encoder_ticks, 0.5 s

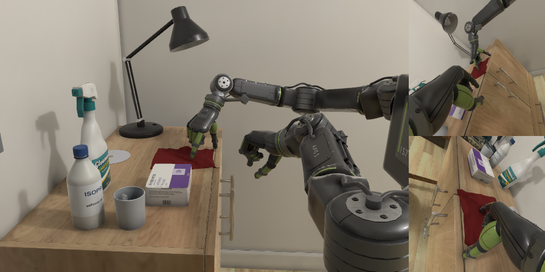R joints 66 57 -53 73 98 -75 -48, 555 -351 11, 4 -3 -100, 54 84 0, 75, tips 16 -14 122, 15 108 122, 6 43 74, -10 40 66, -21 39 59. L joints 82 28 -85 124 36 -52 48, 416 -91 71, 34 -29 -89, -42 80 -42, 12, tips 15 -28 124, 15 -66 125, 6 -43 74, -10 -41 66, -21 -39 60. Torso joints 207. Camera 484 678 405, 6 -95 -32, -100 -7 0
2804,2691,1447,2882,3159,1194,1500,75,16,-14,122,15,108,122,6,43,74,-10,40,66,-21,39,59,2986,2366,1085,3464,2463,1453,2595,12,15,-28,124,15,-66,125,6,-43,74,-10,-41,66,-21,-39,60,207

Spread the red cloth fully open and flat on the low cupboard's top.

2802,2695,1448,2882,3160,1193,1497,69,14,-11,124,16,101,125,6,43,73,-10,40,66,-21,39,59,2986,2366,1085,3464,2463,1453,2594,12,15,-28,124,15,-66,125,6,-43,74,-10,-41,65,-21,-39,60,207
